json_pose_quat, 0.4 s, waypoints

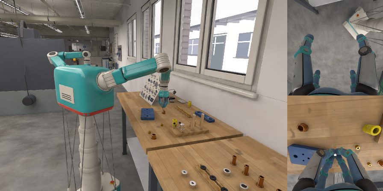R 428 -402 115, -1 0 -100, -99 -12 1, 2, tips 0 -8 123, 8 0 123, 0 8 123, -8 0 123. L 290 400 278, 0 0 -100, 0 -100 0, 126, tips 0 73 123, 73 0 123, 0 -73 123, -73 0 123. Base. Camera -614 -1068 529, 74 62 -26, 64 -77 1
{"right": {"position": [0.428, -0.402, 0.115], "rotation": [0.005, 0.748, -0.664, -0.003], "gripper": 0.002, "thumb": [0.000, -0.008, 0.123], "index": [0.008, 0.000, 0.123], "middle": [0.000, 0.008, 0.123], "ring": [-0.008, 0.000, 0.123]}, "left": {"position": [0.290, 0.400, 0.278], "rotation": [0.000, -1.000, 0.000, 0.001], "gripper": 0.126, "thumb": [0.000, 0.073, 0.123], "index": [0.073, 0.000, 0.123], "middle": [0.000, -0.073, 0.123], "ring": [-0.073, 0.000, 0.123]}, "base": [0.000, 0.000, 0.000]}

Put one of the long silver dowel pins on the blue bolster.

{"right": {"position": [0.460, -0.271, 0.100], "rotation": [0.005, 0.685, -0.728, -0.003], "gripper": 0.000, "thumb": [0.000, 0.004, 0.116], "index": [-0.008, 0.000, 0.113], "middle": [0.000, -0.008, 0.113], "ring": [0.008, 0.000, 0.113]}}
